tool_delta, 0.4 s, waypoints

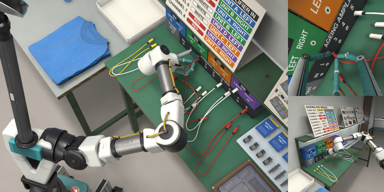R 69 1791 1094, 63 66 41, -55 75 -36, 16, tips 0 -24 200, 8 5 197, -6 6 197. Base. Camera 1829, -8 89 46, 100 9 0

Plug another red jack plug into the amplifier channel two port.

R500493507501500500499t500500500i484491493m515491494 B500500500
